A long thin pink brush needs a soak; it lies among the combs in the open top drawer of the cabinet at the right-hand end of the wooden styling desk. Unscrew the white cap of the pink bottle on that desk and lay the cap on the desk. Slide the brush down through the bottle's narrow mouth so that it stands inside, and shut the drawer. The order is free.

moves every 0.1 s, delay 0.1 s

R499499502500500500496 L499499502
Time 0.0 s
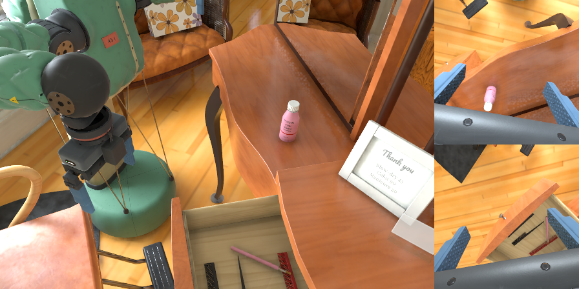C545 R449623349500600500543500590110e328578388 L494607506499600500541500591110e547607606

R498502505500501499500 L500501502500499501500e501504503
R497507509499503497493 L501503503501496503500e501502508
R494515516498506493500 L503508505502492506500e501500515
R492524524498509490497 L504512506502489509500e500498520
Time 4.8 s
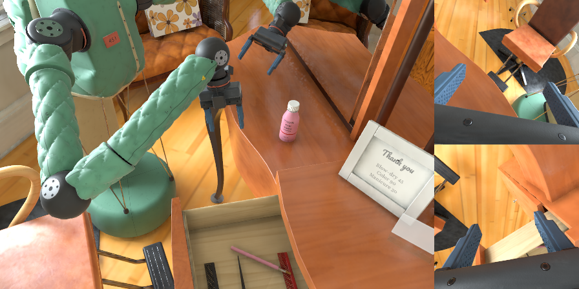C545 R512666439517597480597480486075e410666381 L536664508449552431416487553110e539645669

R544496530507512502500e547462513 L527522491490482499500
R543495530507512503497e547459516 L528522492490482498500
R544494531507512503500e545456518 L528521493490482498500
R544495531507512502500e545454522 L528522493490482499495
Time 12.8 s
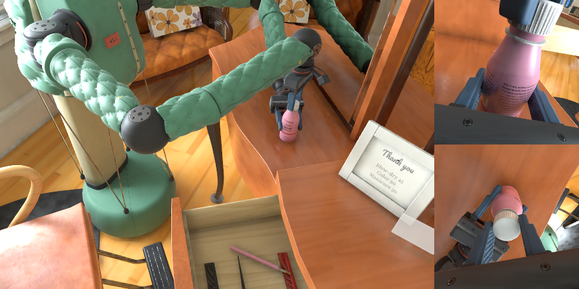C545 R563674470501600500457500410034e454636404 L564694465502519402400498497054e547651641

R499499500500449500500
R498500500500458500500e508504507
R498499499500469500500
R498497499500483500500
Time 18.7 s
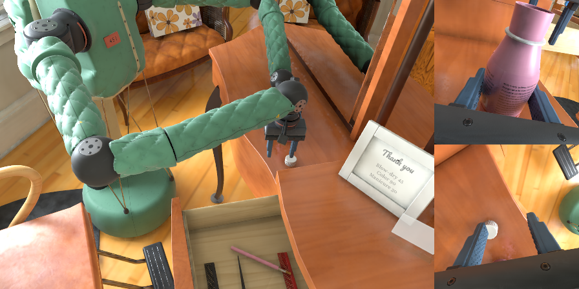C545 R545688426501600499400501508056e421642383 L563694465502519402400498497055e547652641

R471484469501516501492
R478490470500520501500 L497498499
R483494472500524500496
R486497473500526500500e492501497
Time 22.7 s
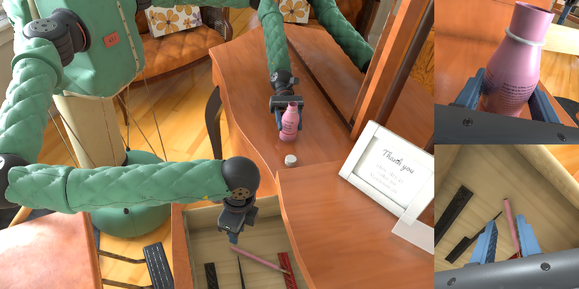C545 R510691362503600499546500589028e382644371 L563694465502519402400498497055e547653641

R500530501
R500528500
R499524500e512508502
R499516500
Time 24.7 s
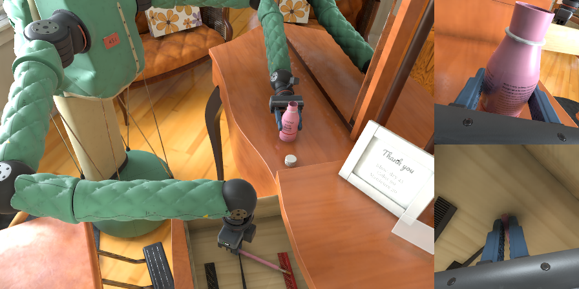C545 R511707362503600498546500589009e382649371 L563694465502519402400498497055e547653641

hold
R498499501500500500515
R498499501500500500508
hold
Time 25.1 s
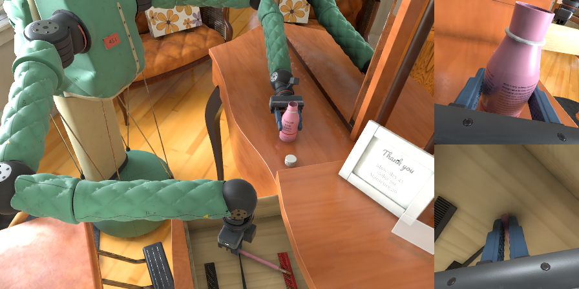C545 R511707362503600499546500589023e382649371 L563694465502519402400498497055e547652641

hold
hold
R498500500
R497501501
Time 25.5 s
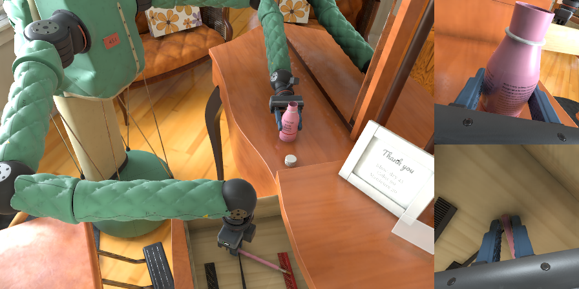C545 R511707362503600499546500589017e382649371 L563694465502519402400498497055e547652641

R496502502
R496502502
R497502501501500501500
hold
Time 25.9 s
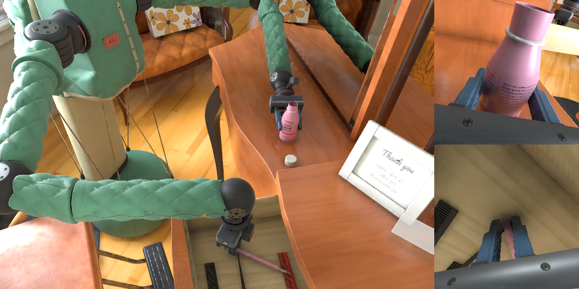C545 R510707362503600498546500589017e381649371 L563694465502519402400498497055e547652641

R499502501
R499502501500500500483
hold
hold
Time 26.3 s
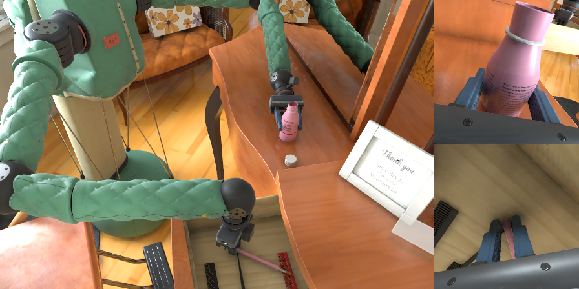C545 R510707362503600498546500589017e381649371 L563694465502519402400498497055e547653641

hold
hold
hold
R498499501
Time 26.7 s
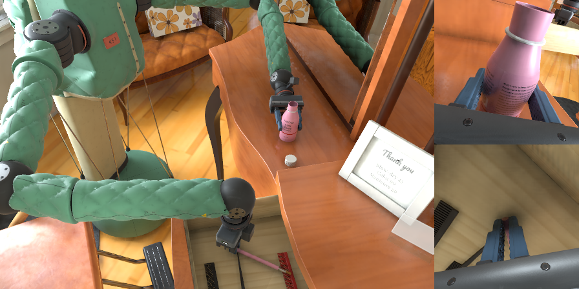C545 R510707362503600498546500589009e381649371 L563694465502519402400498497055e547653641

R496495500
R491487499
R485479498
R479475497
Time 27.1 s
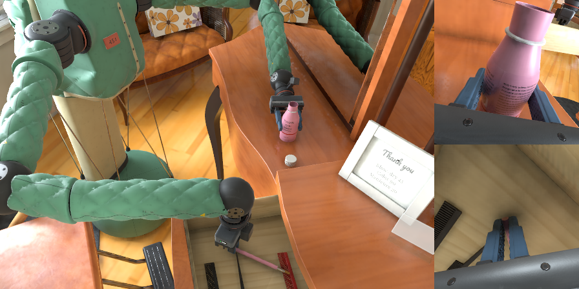C545 R508704362503600499546500589009e378648371 L564694465502519402400498497055e547652641

R476475496
R481481497
R487488497
R494494499
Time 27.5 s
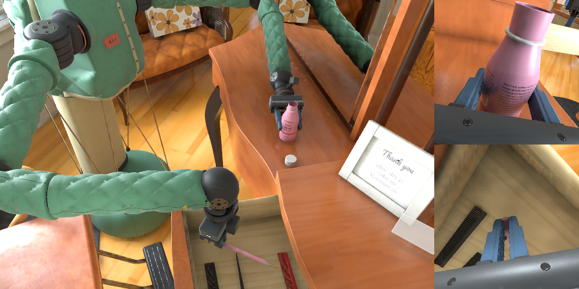C545 R499696361503600499546500589009e371645370 L563694465502519402400498497055e547652641

hold
L498498500
hold
R499497502
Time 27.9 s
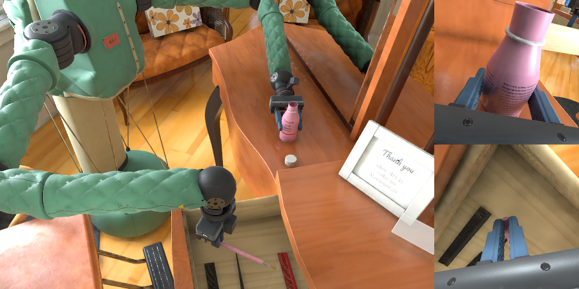C545 R499695360503600499546500589009e370645370 L564694465502519402400498497055e547653641

R501492506501503500500
R503486513502508501500
R506478523502515503500e525495502
R509470532503521504500e528491502
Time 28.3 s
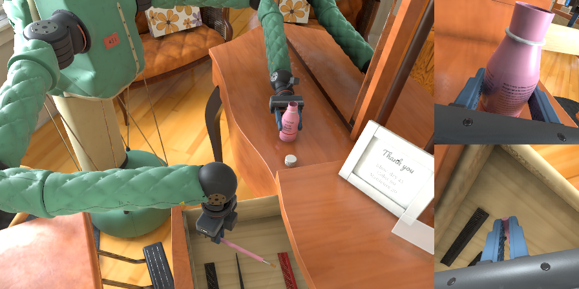C545 R500691364501600501554499584009e373644370 L563694465502519402400498497055e547653642

R510464538504523504500 L497497500
R510462540505524504500
R512461541506525504500 L497497499
R513465541507525504500
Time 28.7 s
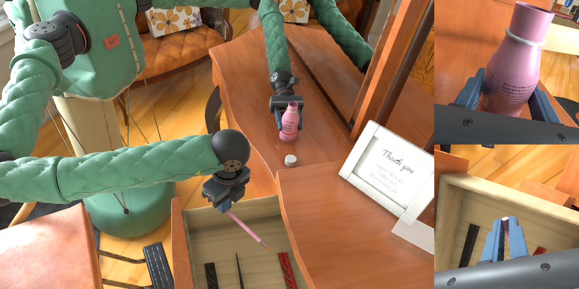C545 R504676380497600507579498561009e382639371 L563694465502519402400498497055e547652641

R515469541509524503500
R517473540512523501500e530498505
R519475540515522500500e528500505
R520476541516521499500e525502504
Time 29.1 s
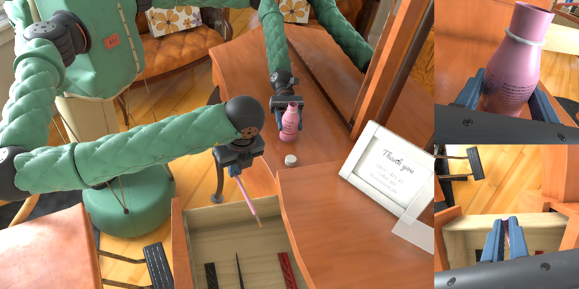C545 R512663398498597522596495529009e390637372 L564694465502519402400498497055e547652641

R520477541516521499500e522504504
R521475541517521498500e521505505
R521474539517520498500e519504504
R521474538517521498500
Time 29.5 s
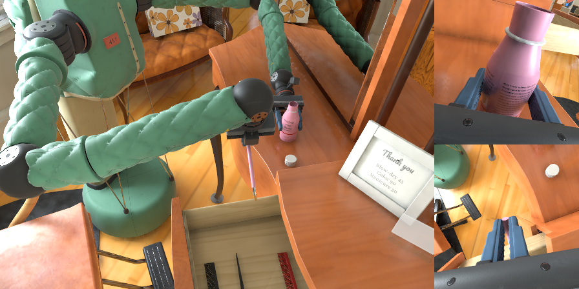C545 R522653416509590543600491497009e396637374 L564694465502519402400498497055e547652641

R520474538516521498500
R520476538516521498500
R520477537517520498500
R521476537517520497500
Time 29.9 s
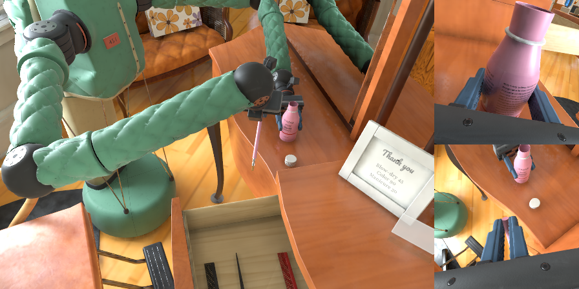C545 R531643433526577558594494465009e398639374 L564694465502519402400498497055e547652641

R522478536518518494500e511508503
R524481535519515491500
R527485534519512487500
R530488534519509484500
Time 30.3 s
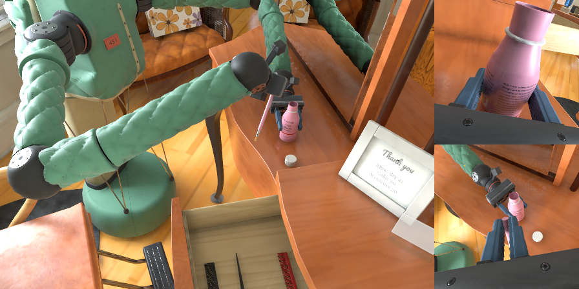C545 R542634448547558567582499443009e401643375 L563694465502519402400498497055e547652641

R529491534520508483500
R528491533520509483500
R526490531519509483500 L497497499
R523490529518508484500e525536515
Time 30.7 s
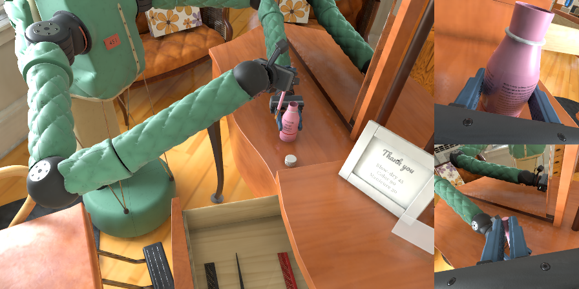C545 R555630463565525572574499433009e407656378 L564694465502519402400498497055e547652641

R517492522514506487500e522530514
R511494514509504491500
R505498506
R500498501501501498500
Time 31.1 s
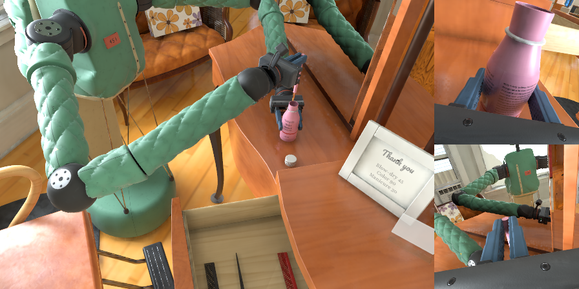C545 R562627471572502569569501428009e412663381 L564694465502519402400498497055e547652641

R498498499
hold
hold
R498501500
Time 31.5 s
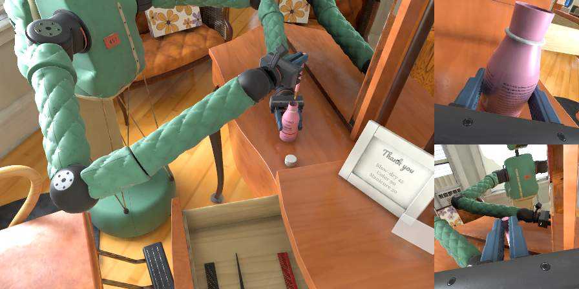C545 R562627471573501569569500427009e412663381 L564694465502519402400498497055e547652641

R498504501
R498509501
R498514500
R498518500
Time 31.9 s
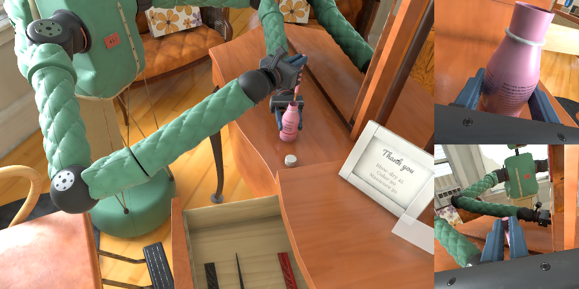C545 R562630471573501569569500427009e411666381 L564694465502519402400498497055e547652641

R498519500
R498522500
R498526500
R499530500
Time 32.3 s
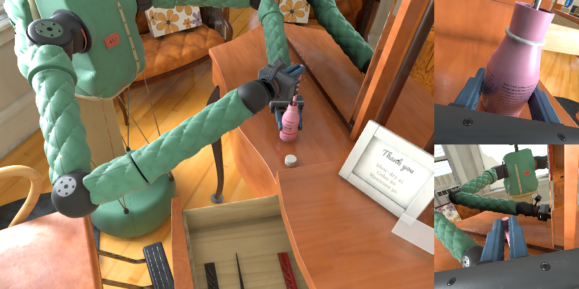C545 R562640471573501569569500427009e409673383 L564694465502519402400498497055e547652641

R500533500
R500536500
R499534500
R498531500
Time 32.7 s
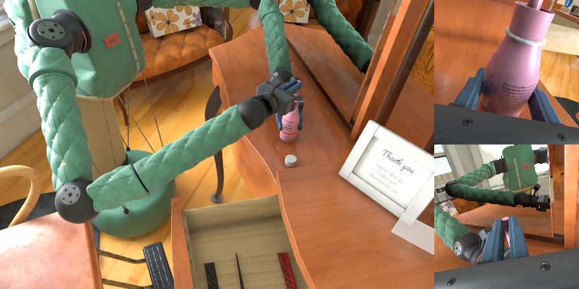C545 R562655471573501569569500427009e408684386 L564694465502519402400498497055e547652641

R498525500
R498519500e503518509
R498514500
R498508499
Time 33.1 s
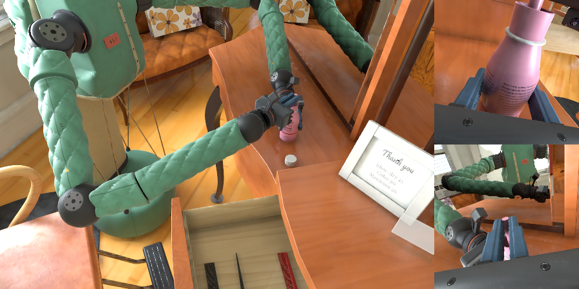C545 R562665472573501569569500427009e406690388 L564694465502519402400498497055e547652641

R498504500
R498501500
R499500500500500500536 L496498498500500500540
hold
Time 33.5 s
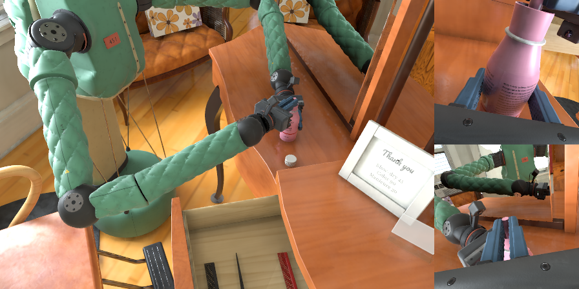C545 R562667472573501569569500427009e406692388 L564694465502519402400498497055e547652641

L497497499
hold
hold
hold
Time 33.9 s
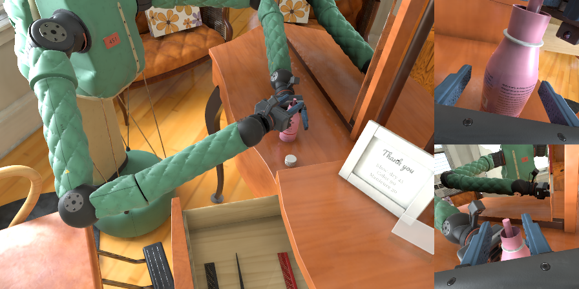C545 R562667472573501569569500427045e406692388 L564694465502519402400498497095e547653641

hold
hold
hold
L496498498
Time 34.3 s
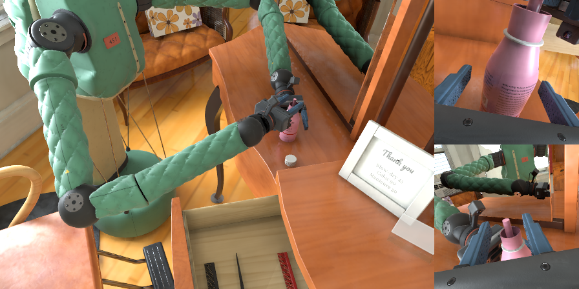C545 R562667472573501569569500427045e406692388 L564694465502519402400498497095e547653641

R498498499 L495497498
L494496498
hold
R498499500
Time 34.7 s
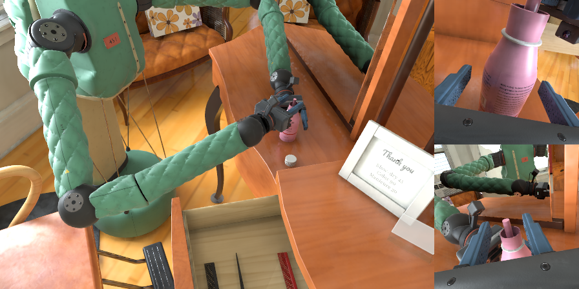C545 R562667471573501569569500427045e406691388 L563694465502519402400498497095e547651641

hold
hold
R494497496 L496496503
R489495491 L496495509
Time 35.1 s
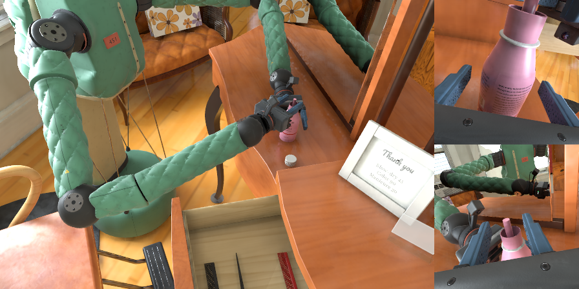C545 R562667471573501569569500427045e405691388 L563694465502519402400498497095e547650641

R481493484 L496493516
R474492479500501501490 L497492522
R465494475499503502500 L496490526
R458498474497504504488 L496489527
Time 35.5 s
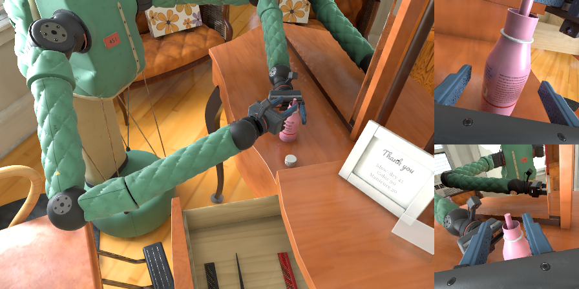C545 R553665464574502568568501426035e393688383 L563692473502519402400498497095e545651651

R452502474497505505500 L493487525
R448502472497506506493 L491486523
R446503471496506507500e446461484 L488484522
R448502473496506507494 L488484522
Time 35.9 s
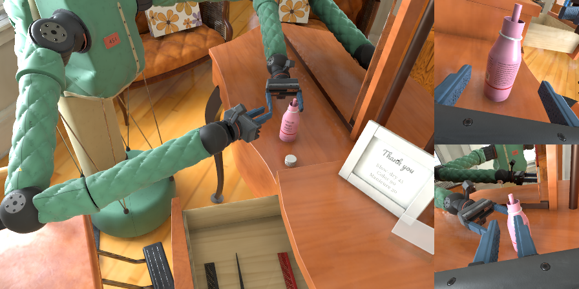C545 R533666453579511561561502421021e368672374 L561687484503519402400498497095e541647662

R448503473496507507500 L489485522
R448505474496507507494 L489485520
R448505474496506507500 L491488514
R449504472496506506500 L493492508
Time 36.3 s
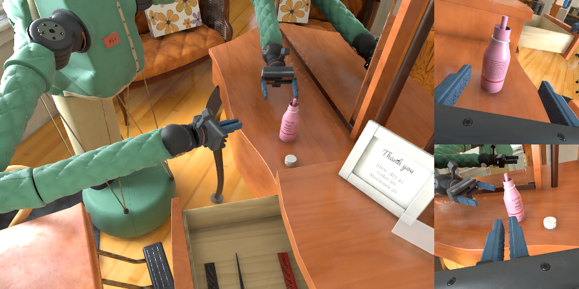C545 R511668442583522552552503415009e341655373 L557681494503519402400498497095e538643671

R451505469496506506500 L495496503
R454506467497506506500
R457507462497505506500
R461508459497505506503
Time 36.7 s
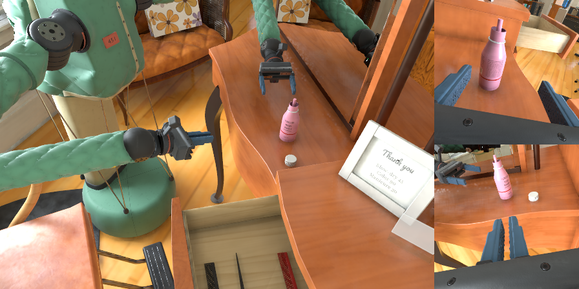C545 R491671428585532542544503410009e318642377 L556680496502519402400498497095e537643672

R462509457497505505503 L498498499
R462509455497505505491
R463509457497505505500e473484513
R463509457497505505500e474486514
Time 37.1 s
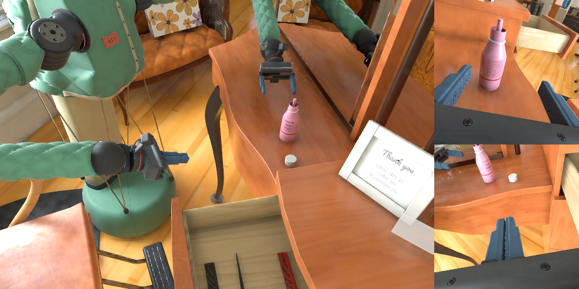C545 R476675410585541535537502407000e301630385 L556680496502519402400498497095e537643672

R464509458497505505500
R465511459497504505500
R474512460498503504500
R485517463499503503500
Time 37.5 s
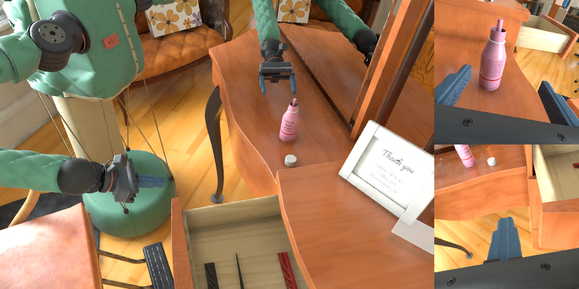C545 R461679393584547527531500405000e291624391 L556680496502519402400498497095e537643672

R497520465
R505522469
R509522471
R508520474
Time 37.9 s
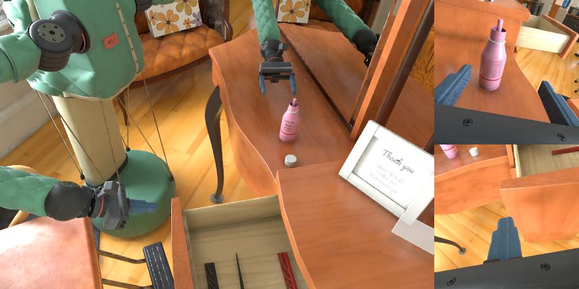C545 R461688378583549525529501404000e295628388 L556680495502519402400498497095e537644672

R505514481499500500500
R502510488
R501504495
R500501499 L498499500
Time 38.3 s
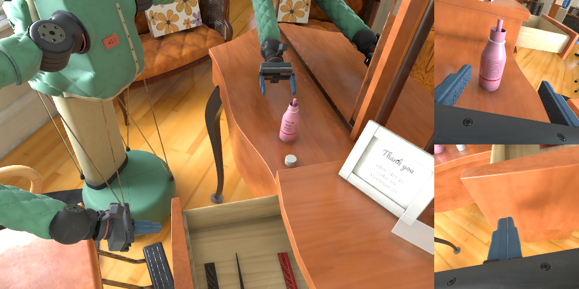C545 R464694371583549525529500404000e299631386 L556680495502519402400498497095e537643672

hold
hold
R502499501e510501494
R505499502
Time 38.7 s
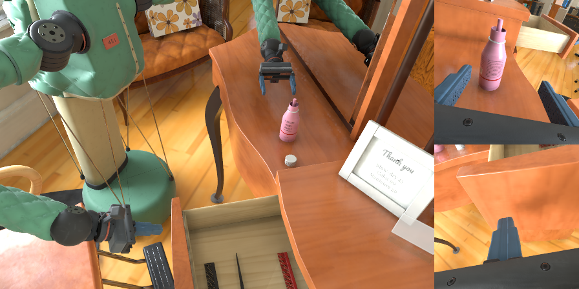C545 R464694371583550525529500404000e300631386 L556680495502519402400498497095e537643672

R510499503 L498498500
R514500505
R519498506
R523499507
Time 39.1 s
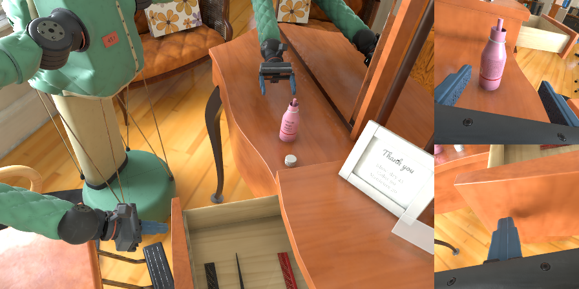C545 R470694372583550525529500404000e304633383 L556680495502519402400498497095e537644672

R529500507
R534500508
R536500508
R537499508
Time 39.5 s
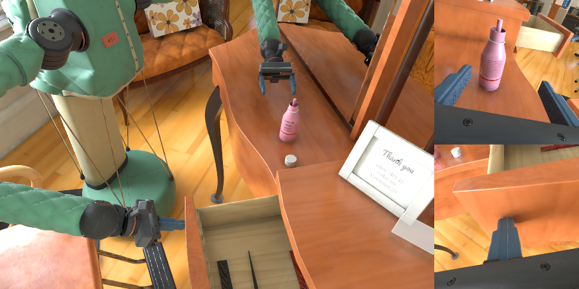C545 R482694375583550525529500404000e315640379 L556680495502519402400498497095e537644672

R537499508
R536499508
R536499508
R538499509
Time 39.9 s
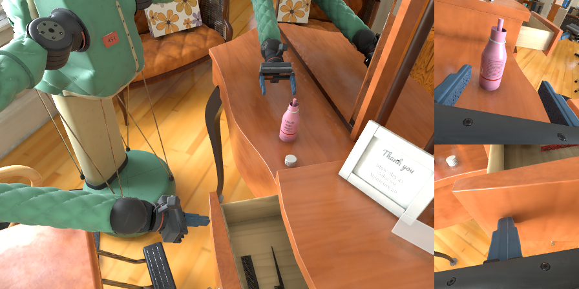C545 R498694378583550525529500404000e328648375 L556680496502519402400498497095e537643672

R537498508
R536498508
R536498509
R535498509
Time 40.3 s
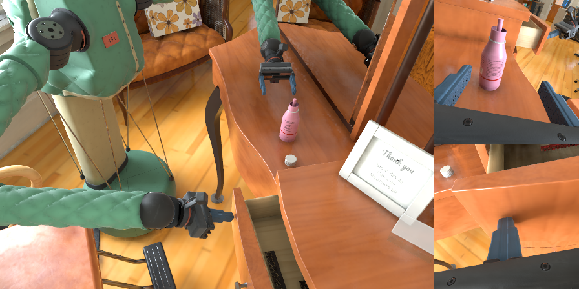C545 R514694381583550525529500404000e343654372 L556680496502519402400498497095e537643673

R532498508e539512497
R529499507e538510498
R524499506
R521498505
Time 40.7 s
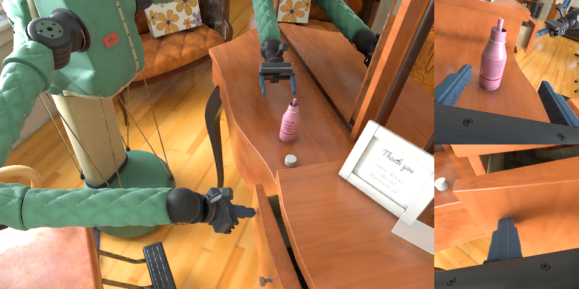C545 R527694384583550525529500404000e355657371 L556680496502519402400498497095e537643673

R516498504
R513498503
R509498503
R506498502
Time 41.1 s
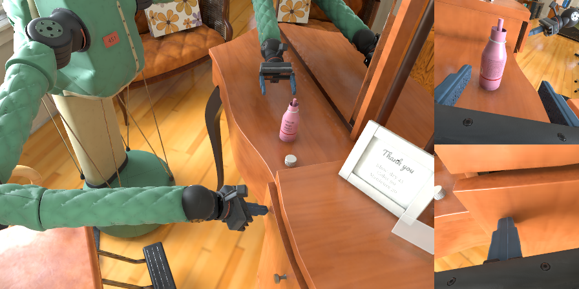C545 R534694385583550525529500404000e361659371 L556680496502519402400498497095e537643673

R504499501
R502499501
hold
hold
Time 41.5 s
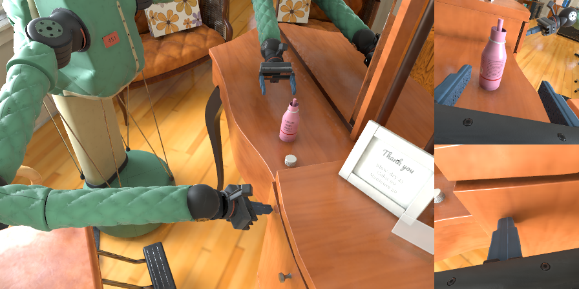C545 R536694386583550525529500404000e362659371 L556680496502519402400498497095e537643673

hold
R500499500
R501499500
R502500500
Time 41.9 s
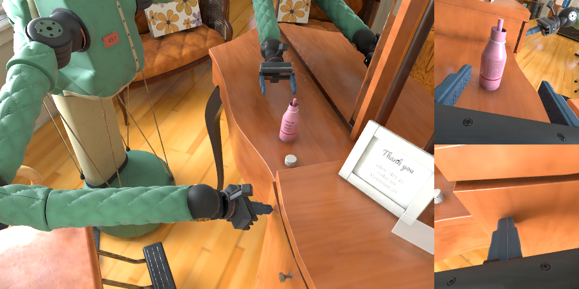C545 R537694386583550525529500404000e363659371 L556680496502519402400498497095e537643673

R502500500
R501499500
R501499501
hold
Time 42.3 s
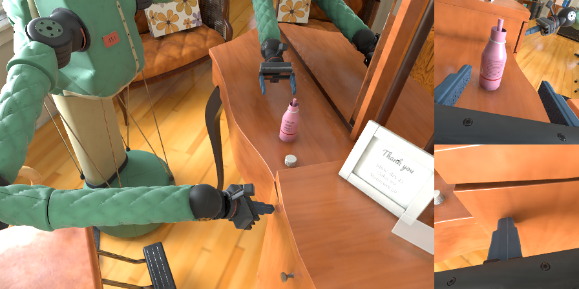C545 R538694386583550525529500404000e364660372 L556680496502519402400498497095e537643673

R501500501
R501500501
R501500501
R501500501
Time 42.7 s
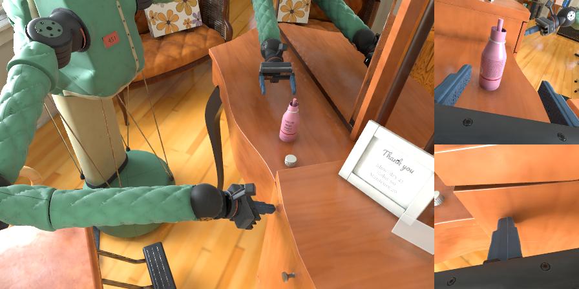C545 R538694386583550525529500404000e364660372 L556680496502519402400498497095e537643673

R501500501
R501500501
R501500501
R502500501
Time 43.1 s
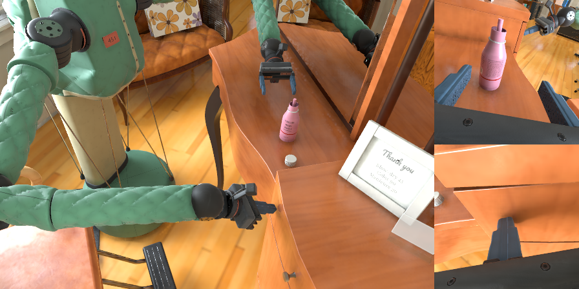C545 R539694386583550525529500404000e365660372 L556680496502519402400498497095e537643673

R503500501
R499499500
hold
hold
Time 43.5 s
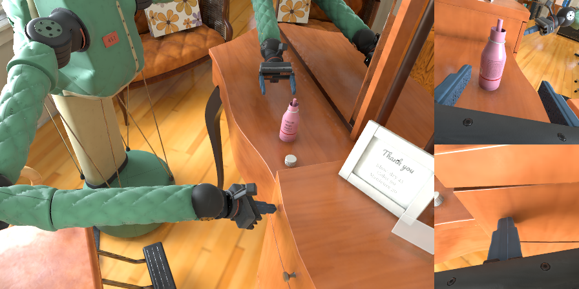C545 R539694386583550525529500404000e365660372 L556680496502519402400498497095e537643673

hold
hold
R500500501 L497498499
R497499500
